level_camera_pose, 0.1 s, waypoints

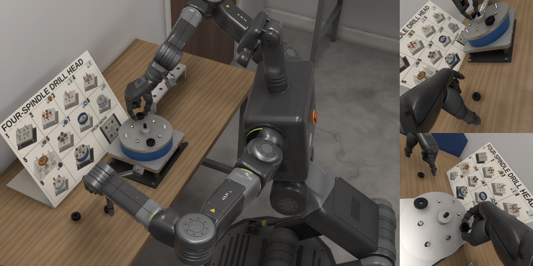R -193 1259 1425, 0 100 -1, -96 0 -29, 10, tips 7 29 124, 22 62 126, 7 45 69, -10 42 62, -22 41 56. L -273 1324 1138, 0 100 0, 32 0 -95, 72, tips 15 12 123, 15 -106 124, 6 -44 74, -10 -40 66, -21 -39 60. Camera 1391, 0 68 73, 100 0 0
R452815606500600499404500471010t500500500i500500500m500500500r500500500l500500500 L432831535500600500532500405072t500500500i500500500m500500500r500500500l500500500

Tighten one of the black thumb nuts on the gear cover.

R452815606500600500404500473001t509510497i496492497m500500499 Ll499500499
